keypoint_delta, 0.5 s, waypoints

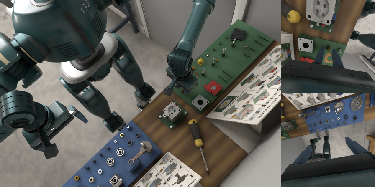R -333 590 162, 0 100 0, -74 0 -67, 110. L -2 837 389, 0 100 0, -68 0 74, 26. Base. Camera 888, -18 89 41, 98 20 0

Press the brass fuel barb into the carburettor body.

L500513500499499500499499500 B500500500
